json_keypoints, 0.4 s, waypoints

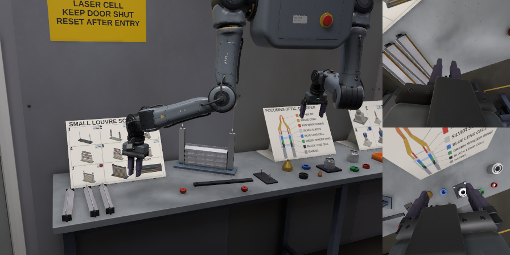R 365 -322 267, 28 -6 -96, -6 -100 4, 94. L 126 580 107, -1 6 -100, -48 -87 -5, 22. Base. Camera -1164 620 643, 95 -20 -26, -20 -98 2
{"right": {"points": [331.5, -315.7, 382.4, 368.2, -265.5, 265.0, 360.9, -379.2, 269.5]}, "left": {"points": [126.9, 572.6, 226.4, 115.8, 561.4, 105.6, 136.1, 598.2, 107.7]}, "base": [0.0, 0.0, 0.000]}

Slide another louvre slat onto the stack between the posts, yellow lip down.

{"right": {"points": [331.8, -315.3, 382.4, 368.5, -265.1, 265.0, 361.2, -378.8, 269.4]}, "left": {"points": [86.2, 660.3, 222.5, 85.0, 641.3, 102.2, 85.0, 683.4, 102.9]}, "base": [-0.1, 0.0, 0.000]}
